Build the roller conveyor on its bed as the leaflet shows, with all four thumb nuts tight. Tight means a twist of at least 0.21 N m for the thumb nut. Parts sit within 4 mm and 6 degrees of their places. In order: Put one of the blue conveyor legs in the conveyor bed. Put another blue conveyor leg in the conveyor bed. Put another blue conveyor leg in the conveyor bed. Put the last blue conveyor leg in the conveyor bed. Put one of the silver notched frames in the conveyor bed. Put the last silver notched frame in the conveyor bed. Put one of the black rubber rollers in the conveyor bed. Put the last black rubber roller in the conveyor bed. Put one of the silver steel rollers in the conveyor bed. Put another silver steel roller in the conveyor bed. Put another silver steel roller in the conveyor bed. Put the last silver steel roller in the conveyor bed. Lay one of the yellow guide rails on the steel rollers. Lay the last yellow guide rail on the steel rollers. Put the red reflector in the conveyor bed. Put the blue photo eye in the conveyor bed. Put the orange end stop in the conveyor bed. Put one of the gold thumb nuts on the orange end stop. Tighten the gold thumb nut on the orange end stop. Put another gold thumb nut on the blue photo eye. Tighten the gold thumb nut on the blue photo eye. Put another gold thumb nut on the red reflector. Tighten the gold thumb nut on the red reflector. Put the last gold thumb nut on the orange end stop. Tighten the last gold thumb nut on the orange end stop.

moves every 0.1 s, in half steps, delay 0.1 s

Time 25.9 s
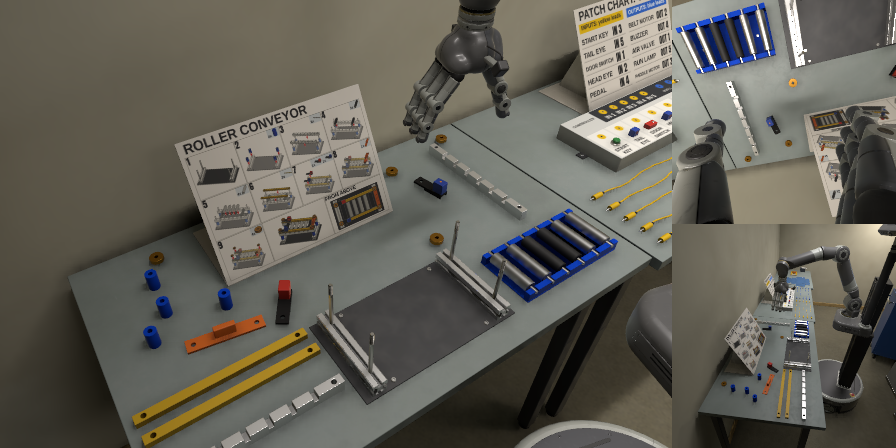C543 R557635473501600499405501470152t500408676i530590678m500590678r470590678e626545407

hold
R480502487506496502500
R449508465513492505500
R428510449518490509500
R422510447520490510500
R421510448521488509500
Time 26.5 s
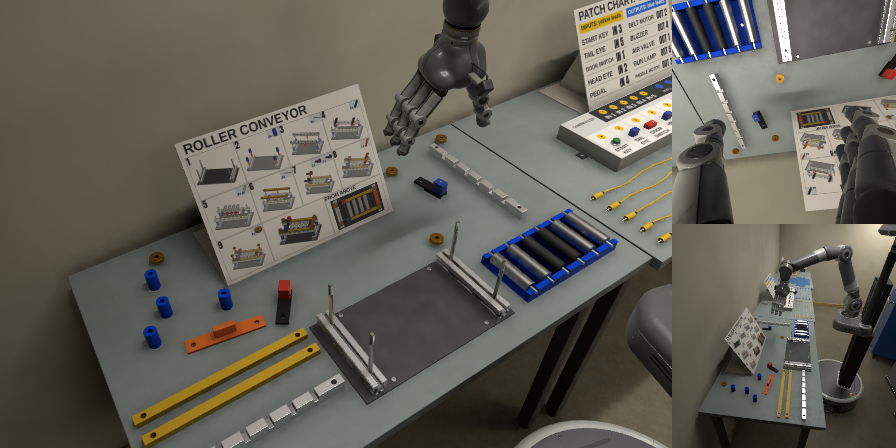C543 R543637464496599510407500464152t500408676i530590678m500590678r470590678e625544401

R421510448521488509500
R421510448518488509500
R421508448520488510500
R420508447520488510500
R419510444520488510500
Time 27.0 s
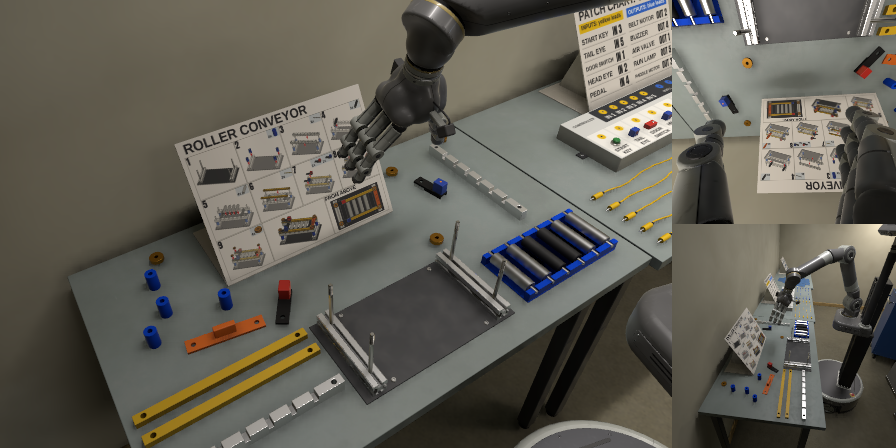C543 R521640450486595528411500454152t500408676i530590678m500590678r470590678e618544394

R420512447520488510500
R422512447520490510500
R444508461515492507500
R476504481
hold
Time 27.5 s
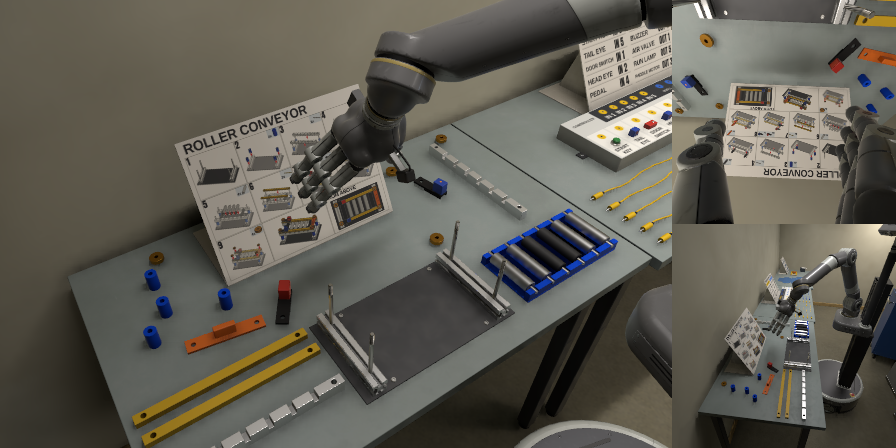C543 R504643439478589539415502447152t500408676i530590678m500590678r470590678e611547390

hold
hold
R500500503
hold
B500500501
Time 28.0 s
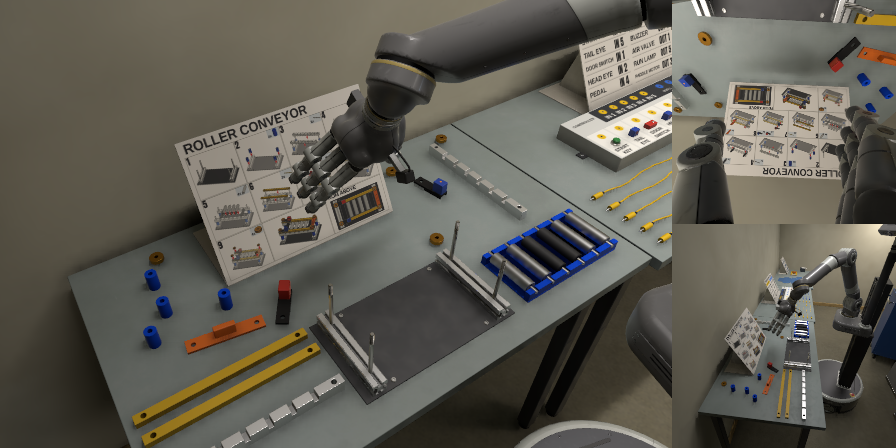C543 R505643440477589539415501447152t500408676i530590678m500590678r470590678e611547390

B500500502
R502500501 B500500503
R503500502 B500500503
R503500505 B500500503
R504500508500502500500 B500500504
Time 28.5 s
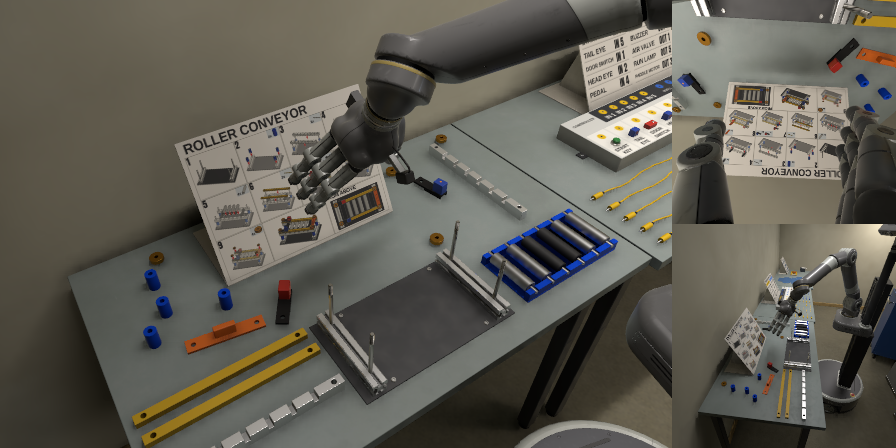C543 R504643439477589539416501446152t500408676i530590678m500590678r470590678e611547389

R505500507 B500500505
R505500507 B500500505
R505498509502502501500 B500500505
R506500512 B500500506
R507500511500502500500 B500500507
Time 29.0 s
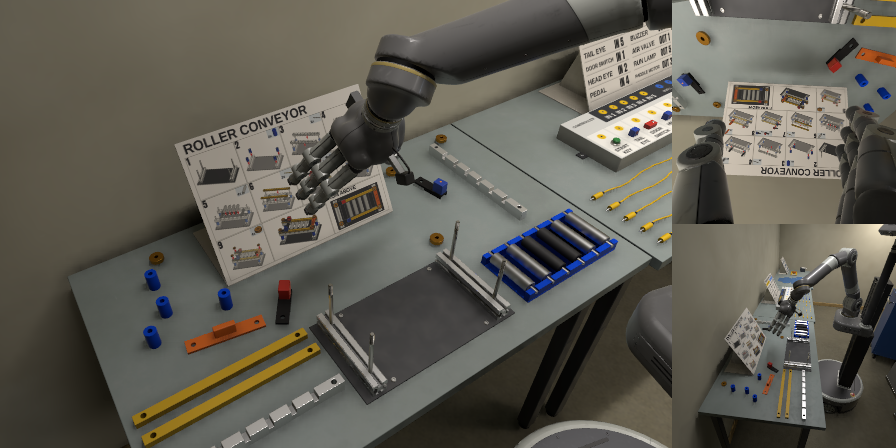C543 R504643438476589539416501446152t500408676i530590678m500590678r470590678e611546389

R507500511 B500500507
R507500513500504500500 B500500507
R509500517 B500500508
R509500517500502500500 B500500509
R509498517500504500500 B500500509
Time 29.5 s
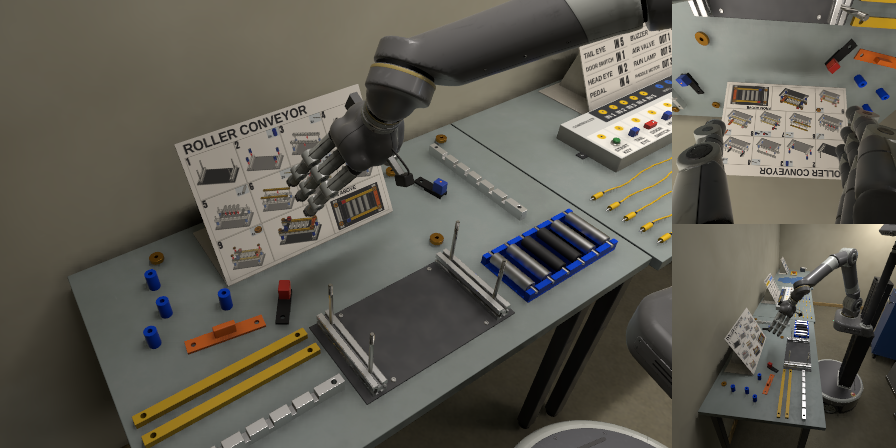C543 R504643437476589539416501446152t500408676i530590678m500590678r470590678e611546388

R509498517 B500500509
R510500520500504500500 B500500510
R513500523500504500500 B500500511
R513500523500504500500 B500500511
R513500523500504500500 B500500511
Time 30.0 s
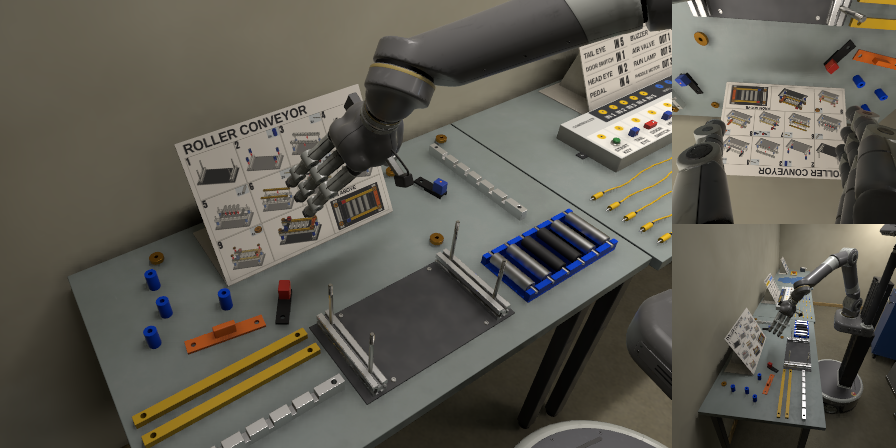C543 R503643437476589539416501446152t500408676i530590678m500590678r470590678e610546387

R513500523500504500500 B500500512
R514500524500504500500 B500500513
R513500525500506500500 B500500513
R513500528500506500500 B500500513
R515500530500504500500 B500500514
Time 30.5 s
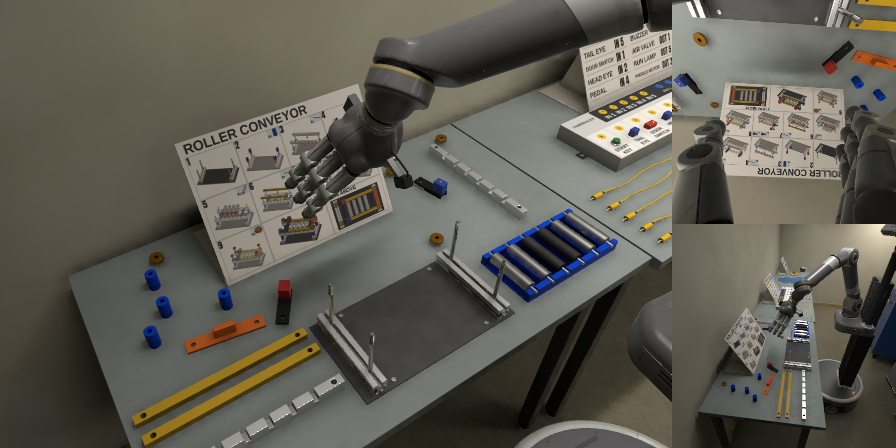C543 R503643436476589539416501445152t500408676i530590678m500590678r470590678e610546387

R516498528500504500500 B500500515
R518498529500506500500 B500500515
R518500532500506500500 B500500515
R518500535500506500500 B500500515
R518500535500508500500 B500500516
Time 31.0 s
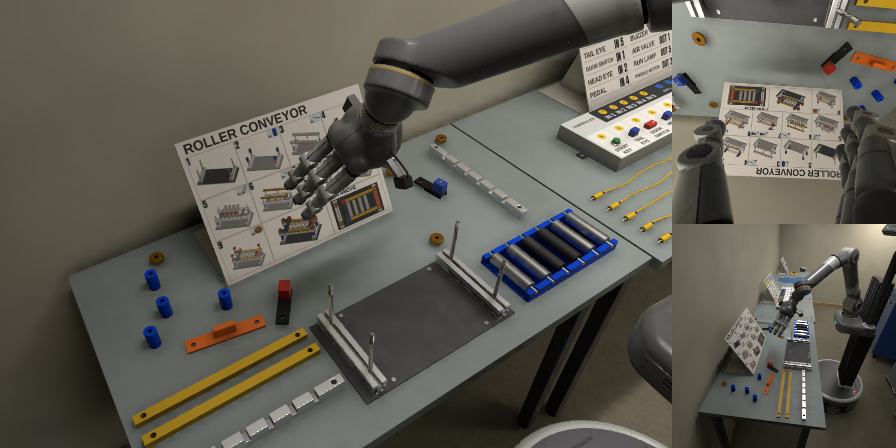C543 R503643436476589538417501445152t500408676i530590678m500590678r470590678e609545386

R518500532500506500500 B500500516
R518500532500506500500 B500500517
R520498536500506500500 B500500517
R519498538500506500500 B500500518
R519500538500508500500 B500500518
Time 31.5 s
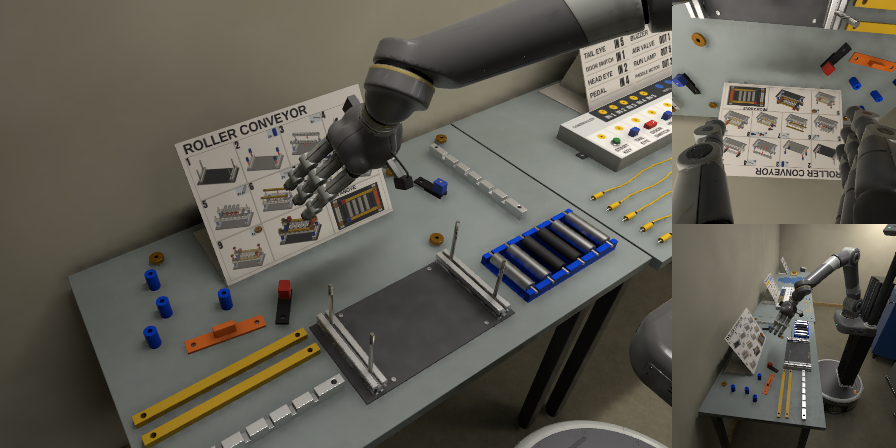C543 R503643435475589538417501444152t500408676i530590678m500590678r470590678e609545385

R519500538500508500500 B500500518
R520500539500508500500 B500500519
R522500540500508500500 B500500520
R522500540500506500500 B500500519
R522500543500506500500 B500500519
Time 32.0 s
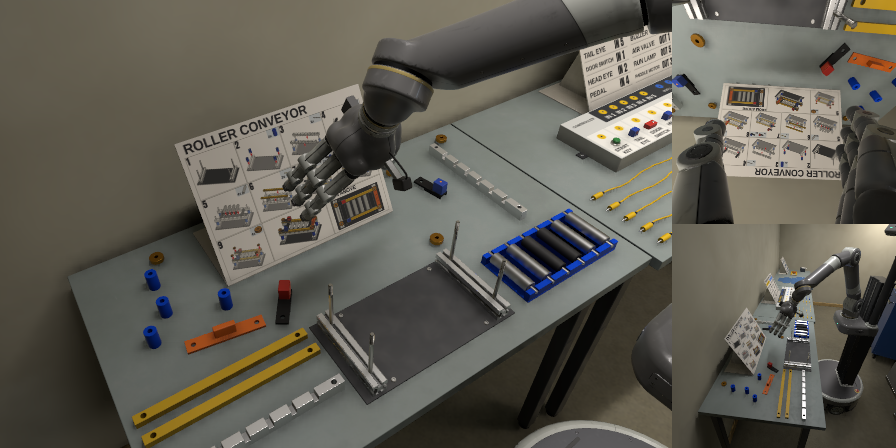C543 R502643434475589538417501444152t500408676i530590678m500590678r470590678e608545383

R524500544500508500500 B500500520
R522500543501508498500 B500500521
R522500543501508498500 B500500521
R524500544500510500500 B500500521
R525498545500510500500 B500500521
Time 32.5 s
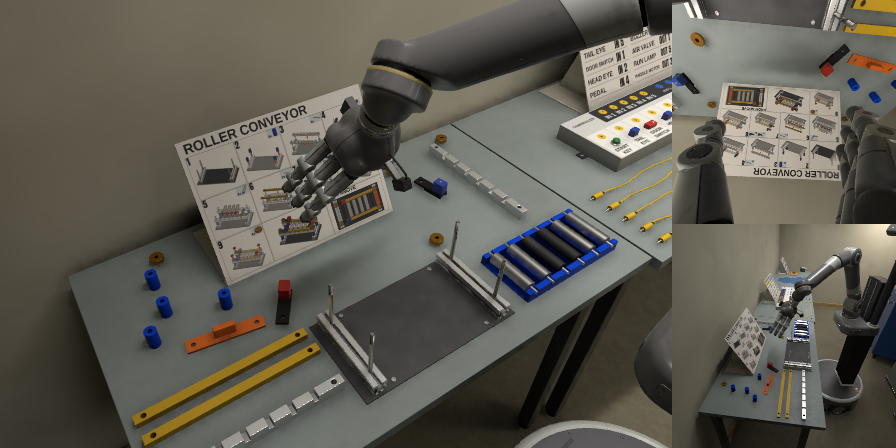C543 R502643434475589538417501444152t500408676i530590678m500590678r470590678e608545382

R524498547500508500500 B500500522
R524500547500508500500 B500500522
R526502548500508500500 B500500522
R526500548500508500500 B500500522
R526498548500510500500 B500500523
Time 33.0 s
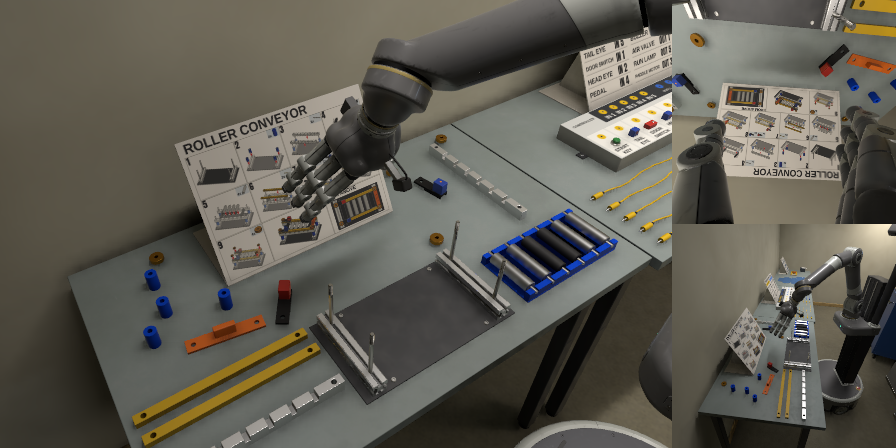C543 R502643434475589538417501444152t500408676i530590678m500590678r470590678e607544380

R526500548500510500500 B500500523
R525500550500508500500 B500500523
R526500551500510500500 B500500523
R526500551502510501500 B500500524
R526500551502510501500 B500500524
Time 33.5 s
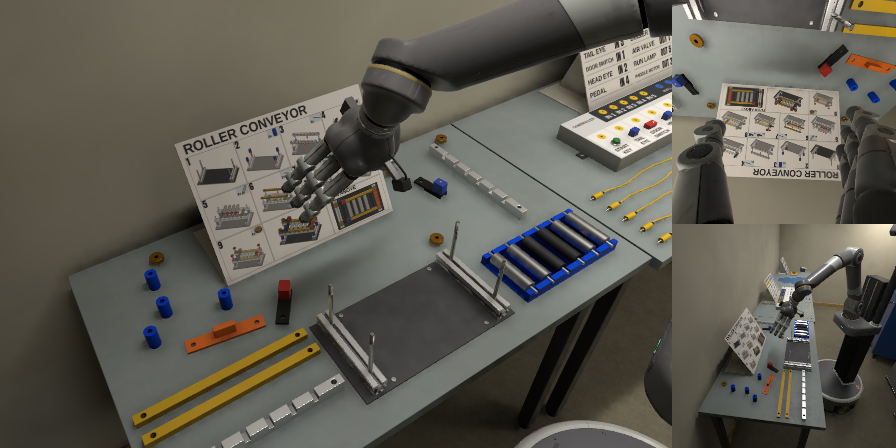C543 R502643434475589538417501444152t500408676i530590678m500590678r470590678e606544379

R526498551500510500500 B500500524
R529498553501510498500 B500500524
R529500553501508498500 B500500524
R528500552500508500500 B500500524
R526498554500510500500 B500500524
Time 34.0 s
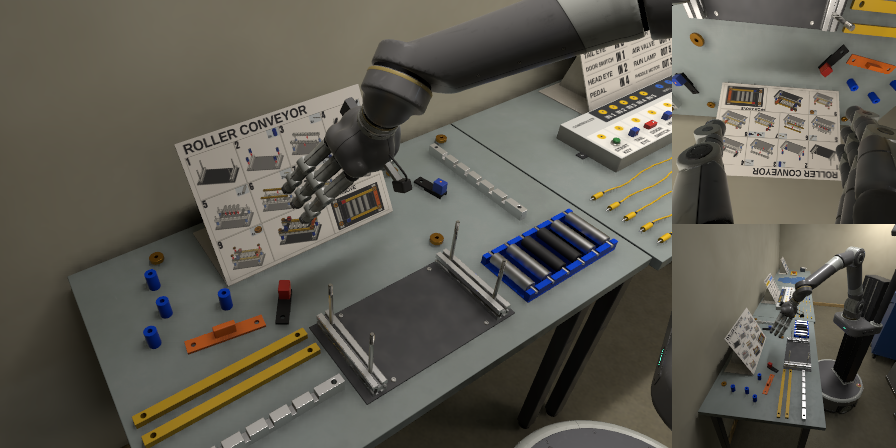C543 R502643434475589538417501444152t500408676i530590678m500590678r470590678e606544377

R528500552500510500500 B500500525
R528500552500510500500 B500500525
R528500555500510500500 B500500525
R528500555500510500500 B500500525
R528500555500510500500 B500500525
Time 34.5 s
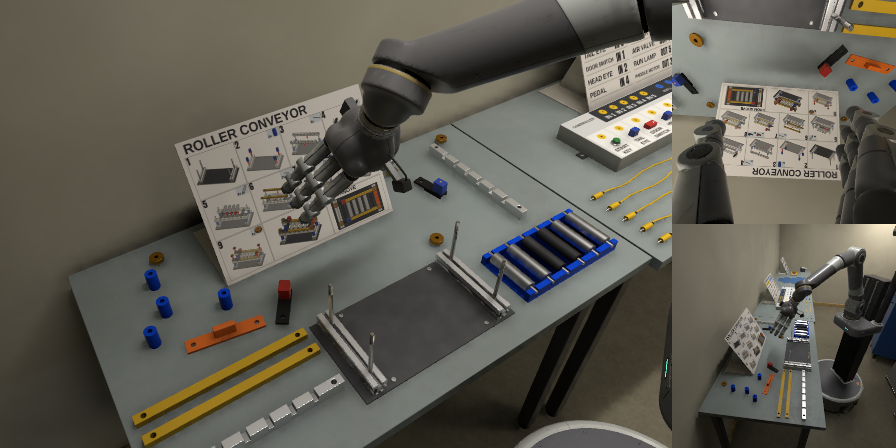C543 R502643433475589538417501444152t500408676i530590678m500590678r470590678e605544375

R529498553500510500500 B500500525
R528498555500510500500 B500500525
R528500555500510500500 B500500525
R530500556500510500500 B500500525
R528500555500510500500 B500500525
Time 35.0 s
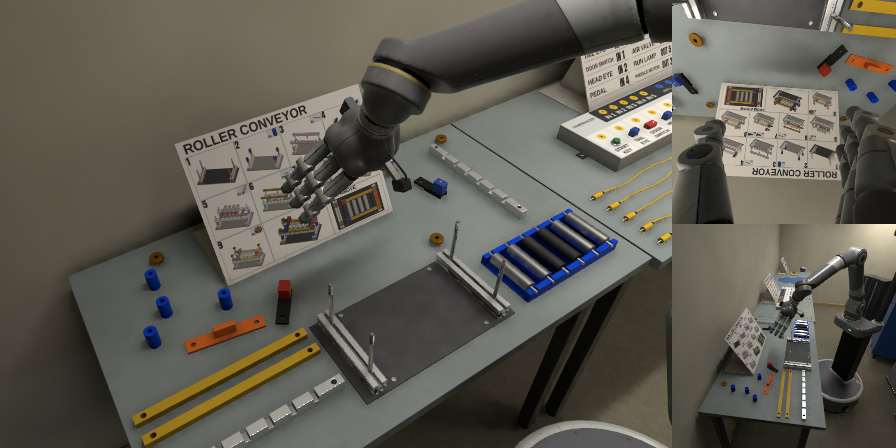C543 R502643433475589538418501443152t500408676i530590678m500590678r470590678e605544374

R528500555500512500500 B500500525
R529500553501510498500 B500500525
R530500556501510498500 B500500525
R528500555500510500500 B500500525
R528500555500510500500 B500500525
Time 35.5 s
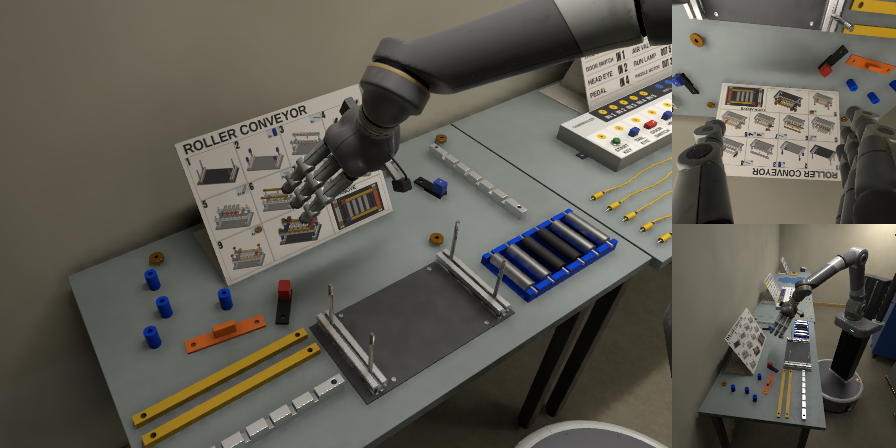C543 R502643433475589538417501444152t500408676i530590678m500590678r470590678e604544372

R529500553502510501500 B500500525
R528500555502510501500 B500500525
R528498555500510500500 B500500525
R528500555500510500500 B500500525
R529500553500510500500 B500500525
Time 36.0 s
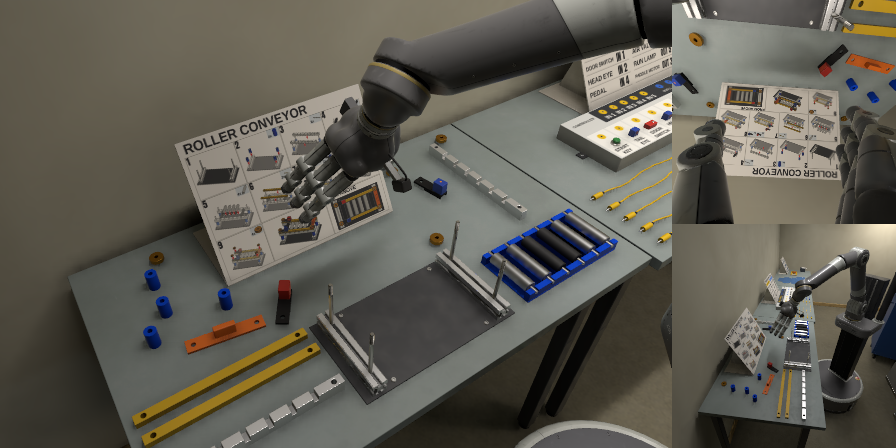C543 R502643433475589538417501444152t500408676i530590678m500590678r470590678e603544370

R531500555500510500500 B500500525
R528500555500510500500 B500500525
R528500555500510500500 B500500524
R528500555500510500500 B500500524
R528498555500510500500 B500500524
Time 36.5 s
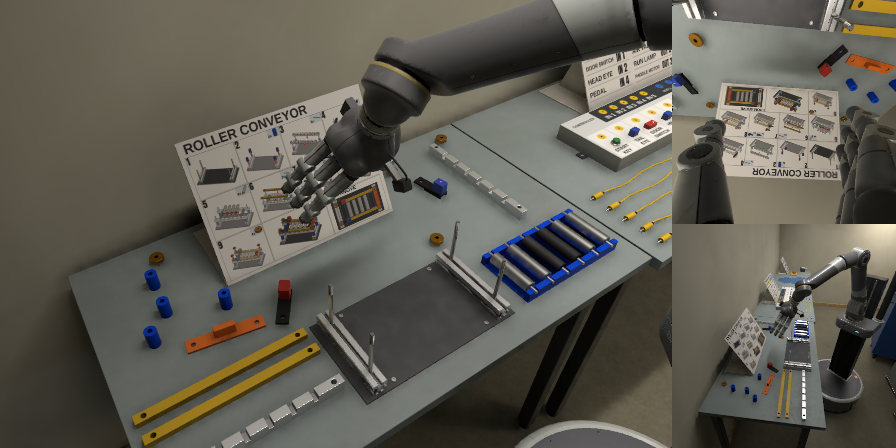C543 R502643434475589538417500444152t500408676i530590678m500590678r470590678e603544369

R528498552501510498500 B500500524
R526500551501510498500 B500500524
R528500552500510500500 B500500524
R528500552500510500500e499502507 B500500523
R528500552500510500500 B500500523
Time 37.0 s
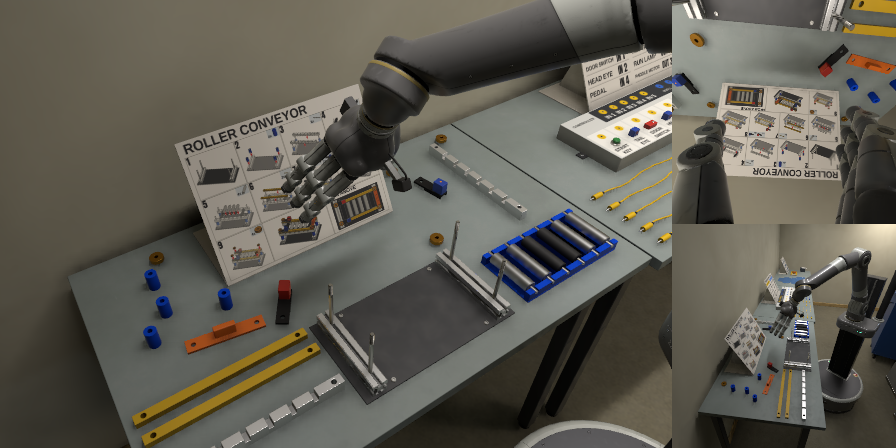C543 R502642434475589538417501444152t500408676i530590678m500590678r470590678e602544366

R526500551500510500500 B500500523
R526500551500510500500 B500500523
R526500551500508500500 B500500522
R526500551500508500500 B500500522
R527500549502510501500 B500500522
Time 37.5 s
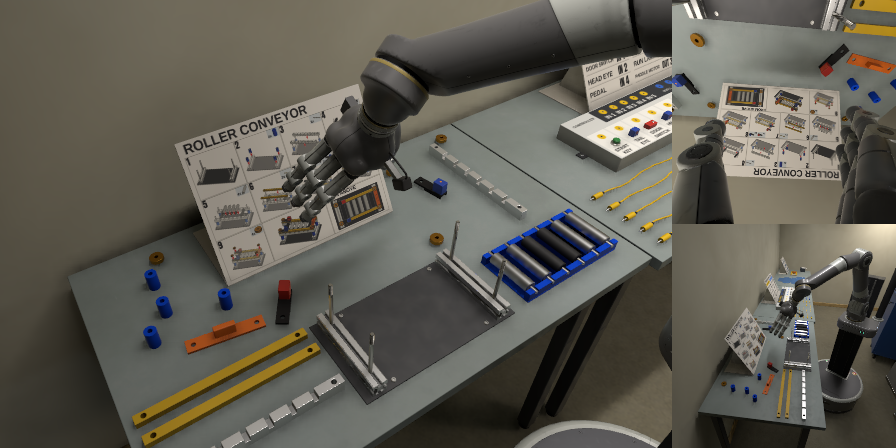C543 R502643434475589538417501444152t500408676i530590678m500590678r470590678e601545365

R526500548502510501500 B500500522
R525500545500508500500 B500500521
R526500548500508500500 B500500521
R526500548501510498500 B500500521
R524500547501510498500 B500500521
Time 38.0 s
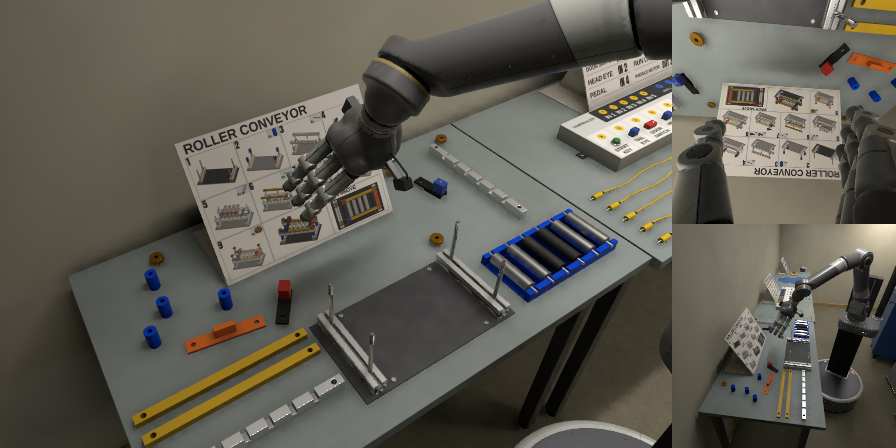C543 R502643435475589538417501445152t500408676i530590678m500590678r470590678e600545364

R522500543500508500500 B500500520
R524498544500508500500 B500500520
R524498544500508500500 B500500519
R521500544500508500500 B500500519
R521500544500508500500 B500500519
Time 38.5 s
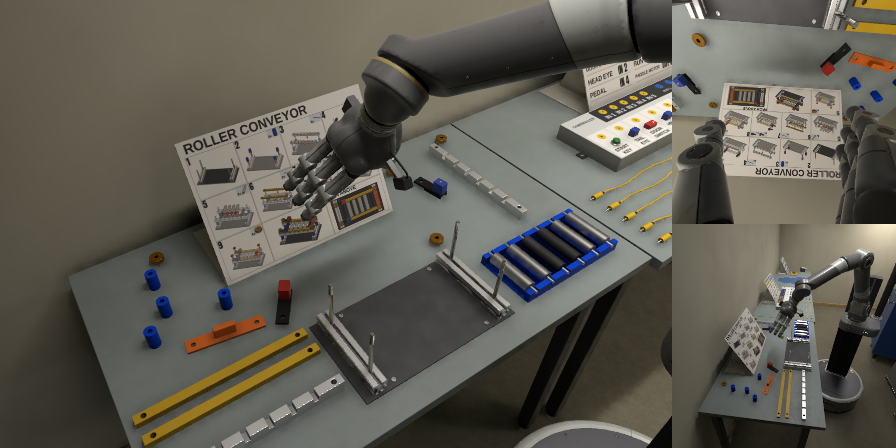C543 R502643435476589538417501445152t500408676i530590678m500590678r470590678e600546363

R524500541500508500500 B500500519
R522500540500508500500 B500500518
R522500540500506500500 B500500518
R521500542500506500500 B500500517
R520500539500508500500 B500500517
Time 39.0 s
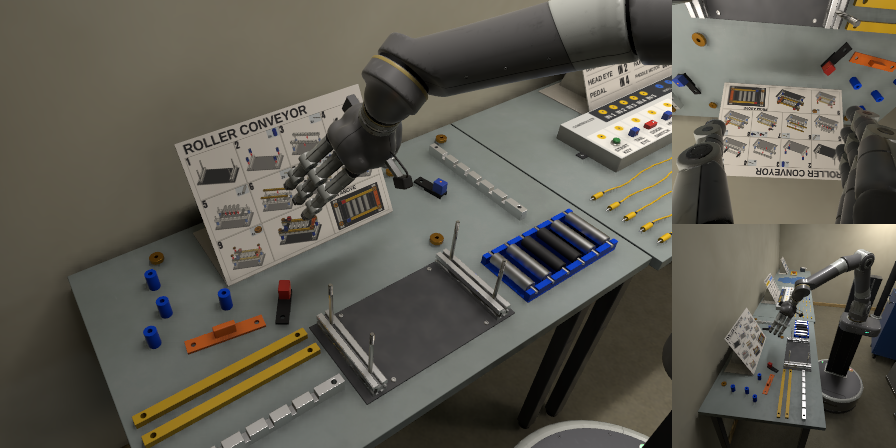C543 R503643436475589538417501445152t500408676i530590678m500590678r470590678e599546362

R520500536500508500500 B500500516
R518500535500506500500 B500500516
R522498537502506501500 B500500516
R520500536502506501500 B500500516
R517500534500506500500 B500500515
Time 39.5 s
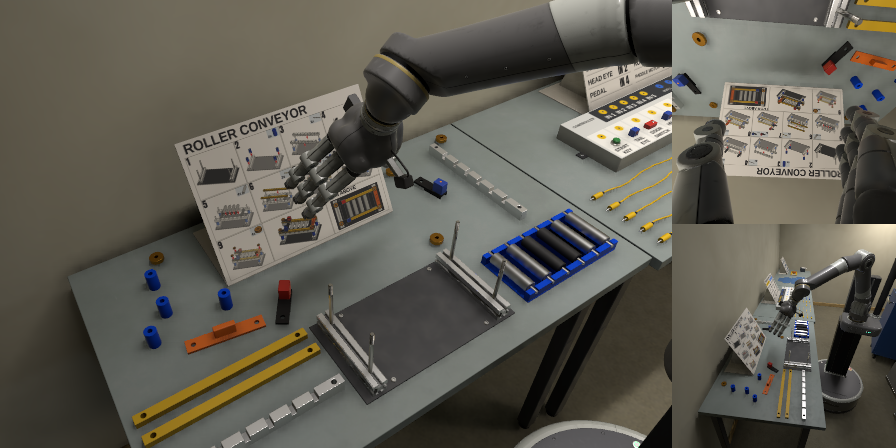C543 R503643436475589538417500445152t500408676i530590678m500590678r470590678e599546361

R517500534500508500500 B500500514
R518500535500508500500 B500500513
R518498532500506500500 B500500513
R515498530500504500500 B500500513
R515500527500504500500 B500500513
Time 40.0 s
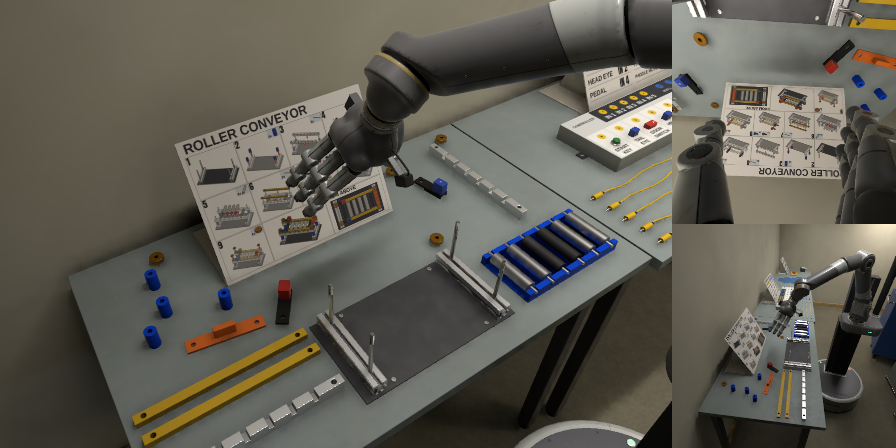C543 R503643437476589538416500446152t500408676i530590678m500590678r470590678e599547361

R515500527501506498500 B500500512
R515500527501506498500 B500500512
R515500527500504500500 B500500511
R515500527500504500500 B500500511
R513500525500504500500 B500500510
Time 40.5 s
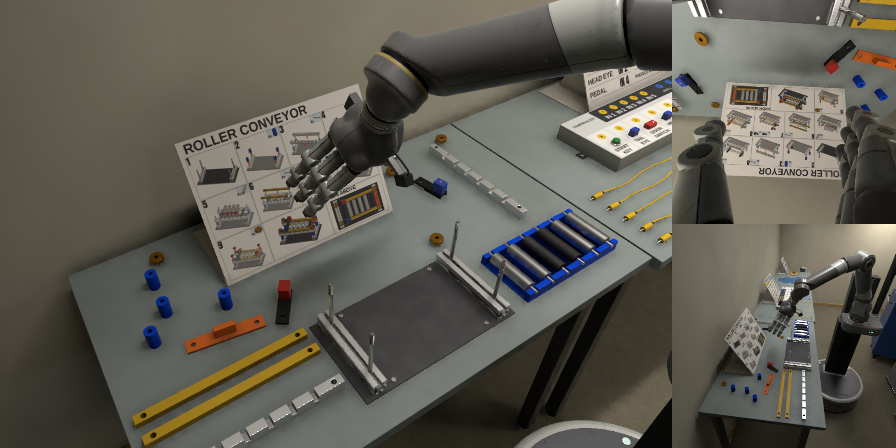C543 R504643437476589539416501446152t500408676i530590678m500590678r470590678e598547360

R513500523500504500500 B500500510
R513500523500504500500 B500500509
R511500521500504500500 B500500509
R511500521500504500500 B500500508
R511500519500504500500 B500500507
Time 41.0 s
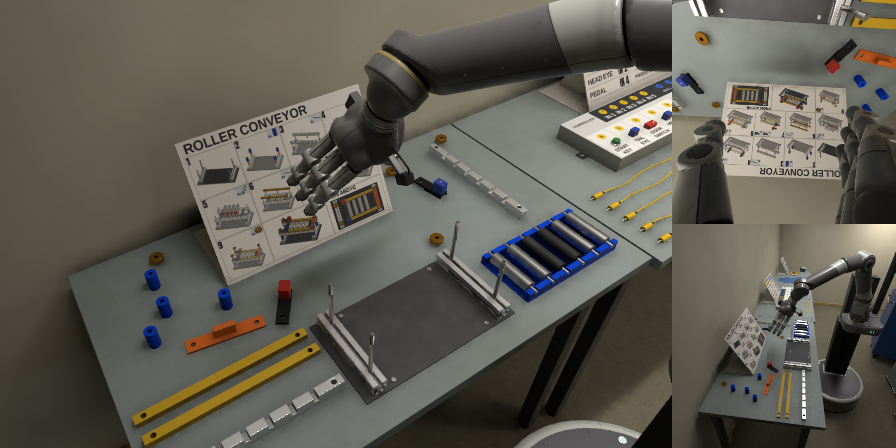C543 R504643438476589539416501446152t500408676i530590678m500590678r470590678e598548360

R510500516500504500500 B500500507
R509500515500504500500 B500500507
R508500516 B500500506
R508498516500502500500 B500500505
R507498513 B500500505
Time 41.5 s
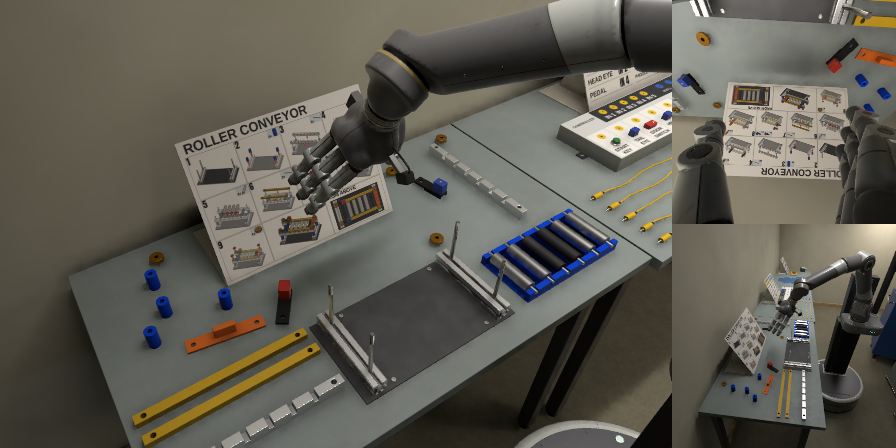C543 R504643439476589539416501446152t500408676i530590678m500590678r470590678e598548360

R505500509500502500500 B500500505
R505500509 B500500504
R507500511500502500500 B500500503
R505498509 B500500503
R502500507502502501500
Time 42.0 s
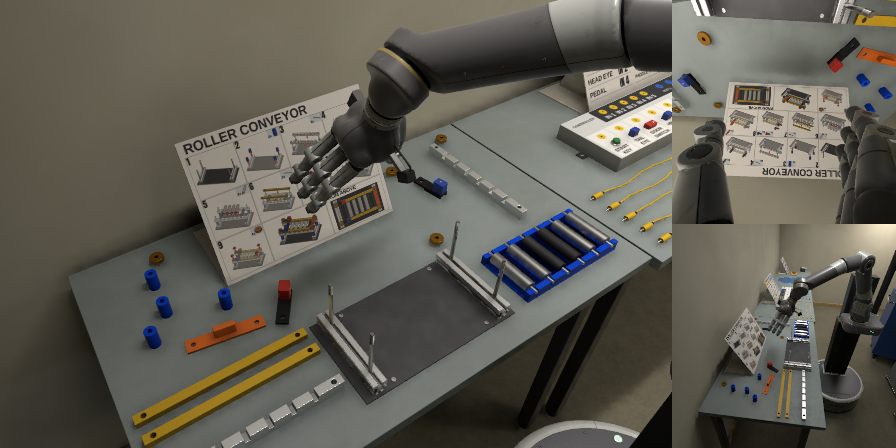C543 R505643439476589538416501447152t500408676i530590678m500590678r470590678e598548360

R502500504 B500500502
R503500505500502500500
R503498505
R502500501
R500500497
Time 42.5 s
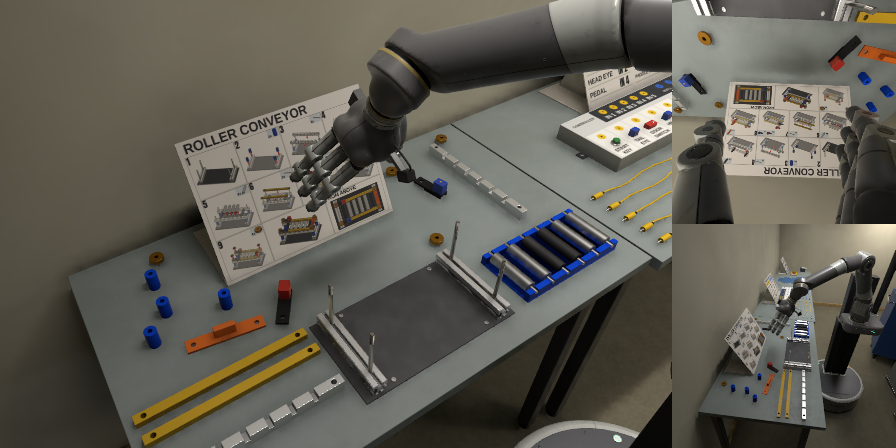C543 R505643440477589539415501447152t500408676i530590678m500590678r470590678e598548360

B501500500
R503500500 B502500500
R504500501 B503500500
R508500503 B504500500
R509500505 B505500500
